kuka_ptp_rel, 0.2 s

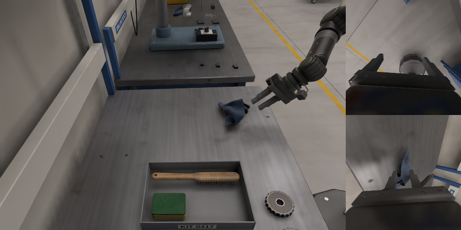R joints -31 45 117 -4 -62 -18, 310 -544 993, 46 -53 -71, 52 -49 70, 34. L joints 44 9 54 10 -97 5, 640 234 995, 0 0 -100, 0 -100 0, 110. Torso joints 924. Camera 1010 -242 1547, -50 -57 -65, -72 69 -5

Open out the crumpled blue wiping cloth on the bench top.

R: PTP_REL {A1 -0.84, A2 -0.09, A3 -4.32, A4 -0.71, A5 4.63, A6 4.26}
L: PTP_REL {A1 0.11, A2 0.00, A3 -0.27, A4 0.00, A5 0.12, A6 -0.02}
